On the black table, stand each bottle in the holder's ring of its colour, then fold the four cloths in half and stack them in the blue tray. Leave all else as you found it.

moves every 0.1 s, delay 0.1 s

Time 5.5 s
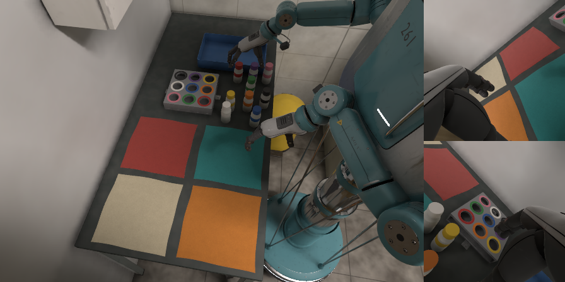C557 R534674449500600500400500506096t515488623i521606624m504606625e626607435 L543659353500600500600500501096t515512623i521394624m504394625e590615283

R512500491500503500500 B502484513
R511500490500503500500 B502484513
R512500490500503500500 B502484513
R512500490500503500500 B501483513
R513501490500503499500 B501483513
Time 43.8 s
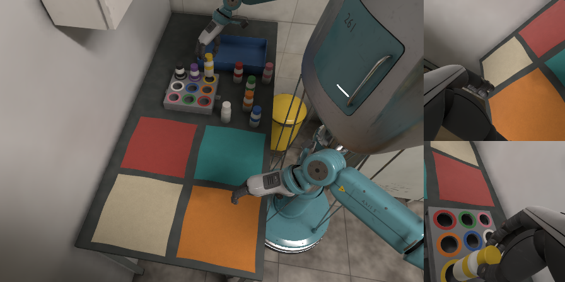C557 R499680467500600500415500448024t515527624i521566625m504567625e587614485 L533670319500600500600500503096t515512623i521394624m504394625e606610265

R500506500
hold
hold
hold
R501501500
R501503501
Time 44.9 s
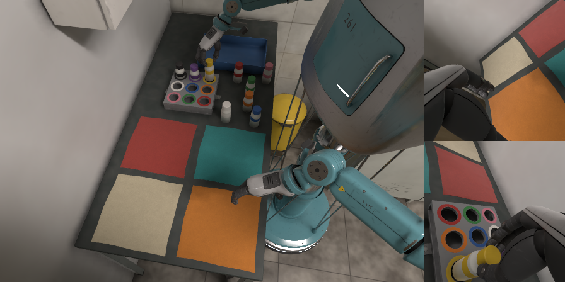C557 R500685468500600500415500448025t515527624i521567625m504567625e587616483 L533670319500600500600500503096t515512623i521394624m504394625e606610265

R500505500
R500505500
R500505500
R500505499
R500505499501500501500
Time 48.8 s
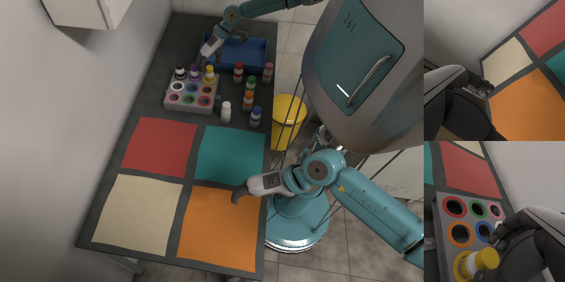C557 R500692467498600502415500448043t515518624i522576625m504576625e586618480 L533670319500600500600500503096t515512623i521394624m504394625e606610265

R505476485499504499500
R510483470499505500500
R514490460499506500500
R515495456500507500500
R515498455500507499500e519518466
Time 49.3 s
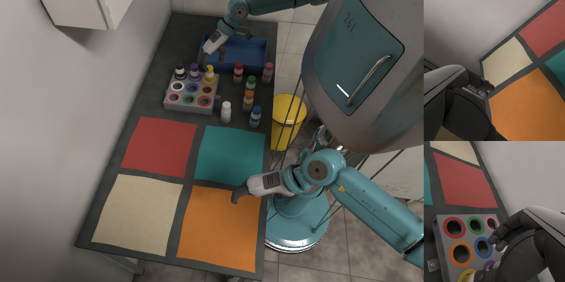C557 R504682457499600501411500454043t515518624i522576625m504576625e593618479 L533670319500600500600500503096t515512623i521394624m504394625e606610265

R515499455499506499500e518517462
R515500454499506500500
R515499455499506500500
R515500456500506500500e513507473
R514502459500506499500e508503486
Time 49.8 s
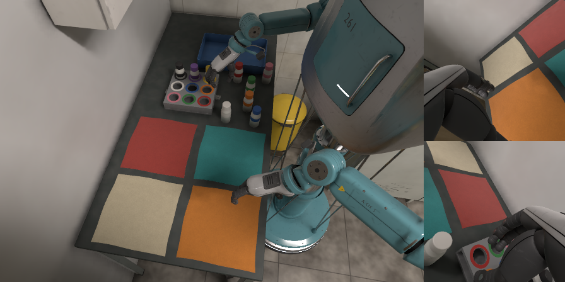C557 R512681433500600500406500465043t515518624i522576625m504576625e603626459 L533670319500600500600500503096t515512623i521394624m504394625e606610265

R510511469499504500500e502501496
R506519481499502500500e499500500
R503520492500501500500e497500501
R501515498e498501500
R501508500e499501500
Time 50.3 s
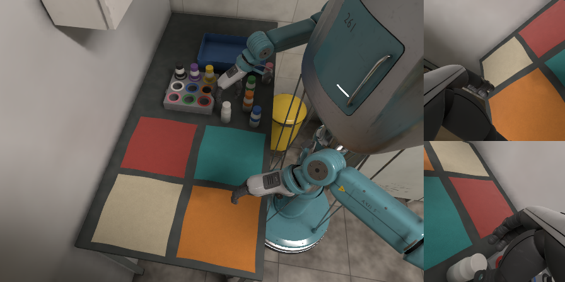C557 R516687419500600500404500472043t515518624i522576625m504576625e604627456 L533670319500600500600500503096t515512623i521394624m504394625e606610265

hold
hold
hold
R499504501
R499508501
R500511501
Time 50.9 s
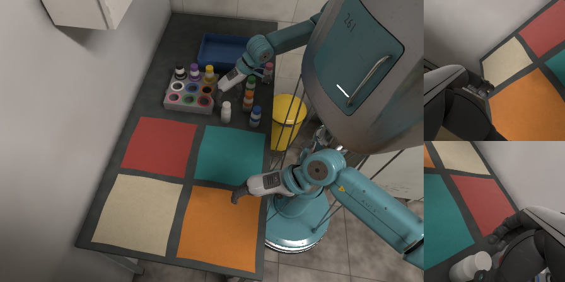C557 R516690419500600500404500471043t515518624i522576625m504576625e604627456 L533670319500600500600500503096t515512623i521394624m504394625e606610265

R500512500
R500512500
R500510500
hold
hold
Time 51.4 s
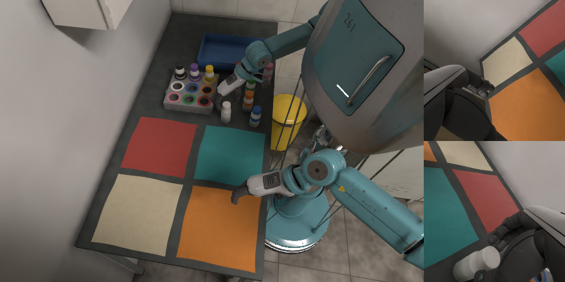C557 R516696419500600500404500471043t515518624i522576625m504576625e603628455 L533670319500600500600500503096t515512623i521394624m504394625e606610265

R500500500
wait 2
Rt500506500i500495500m500494500
Rt500512500i500489500m500489500
Rt500512500i500489500m500488500
Rt500501500i500498500m500499500
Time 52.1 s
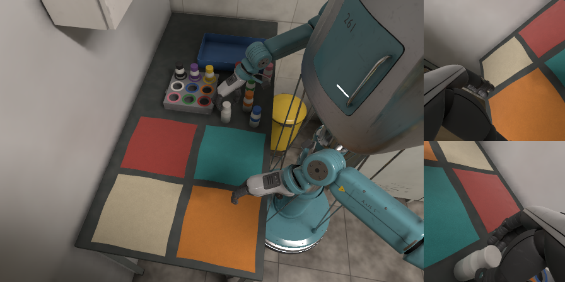C557 R516696419500600500404500471033t515523624i522571625m504571625e603628455 L533670319500600500600500503096t515512623i521394624m504394625e606610265

Rt501504499i499499499m501499499
Rt501511497i499496498m501498498
Rt501515496i499492498m500495498
hold
Ri500491498m500494498
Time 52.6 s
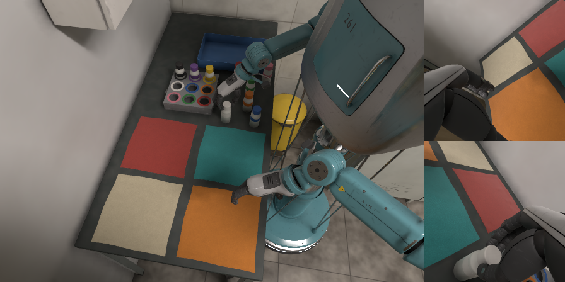C557 R516696419500600500404500471025t515528624i521568625m504568625e603628455 L533670319500600500600500503096t515512623i521394624m504394625e606610265

Rt501508498i500494499m501496499
hold
Rm500496499
Rt500509498
hold
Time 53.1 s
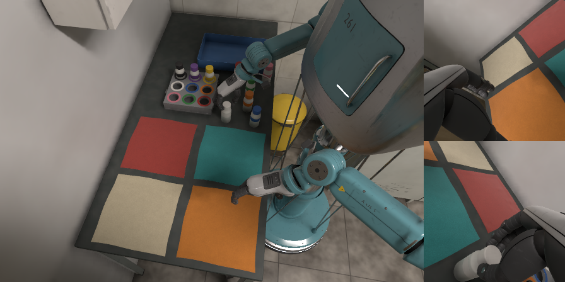C557 R516696419500600500404500471025t515527624i521567625m504568625e603628455 L533670319500600500600500503096t515512623i521394624m504394625e606610265

R500496500
R500492500
R500487500
R500483500
R500477500
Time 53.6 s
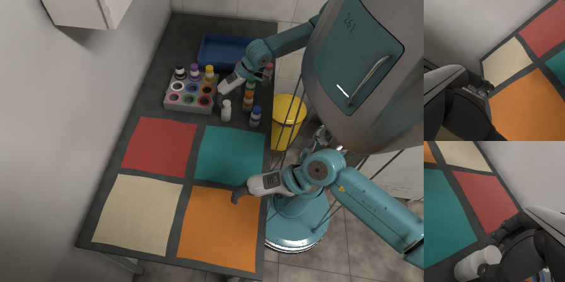C557 R516693419500600500404500471025t515527624i521567625m504567625e604628455 L533670319500600500600500503096t515512623i521394624m504394625e606610265

R500473500
R500467500
R499463500
R498459501t501510498
R494460504t501509498
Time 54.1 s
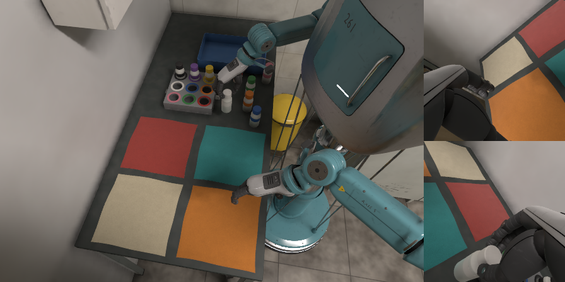C557 R516678419500600500404500471025t515527624i521567625m504567625e605627458 L533670319500600500600500503096t515512623i521394624m504394625e606610265

R483471513t501510498
R471485521t500509498
R465495526
R463499527
R463499527
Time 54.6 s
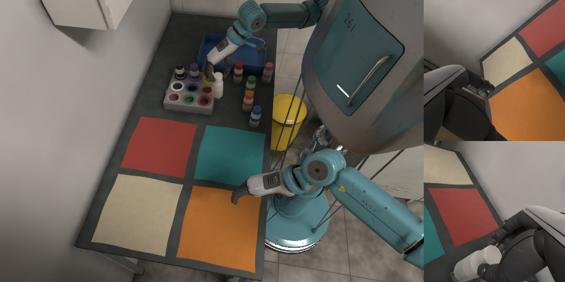C557 R506665427500600500404500471025t515527624i521567625m504567625e594627464 L533670319500600500600500503096t515512623i521394624m504394625e606610265

R463499527
R463500527t501510497i500494498
R463500527t501512497i500493498m501495498
R463499527t501514496i499492498m501494498
R463500527
